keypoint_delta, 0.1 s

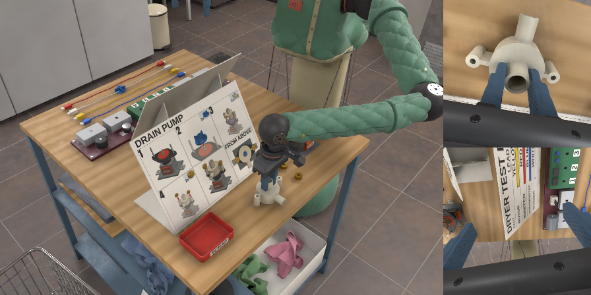R -95 479 1199, 0 100 0, -82 0 57, 110. L 140 887 857, 0 100 0, -69 0 -72, 27. Base. Camera 948, 0 65 76, 100 0 0

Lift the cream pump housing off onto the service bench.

R500500500 L501508500518500520480500481 B500500500
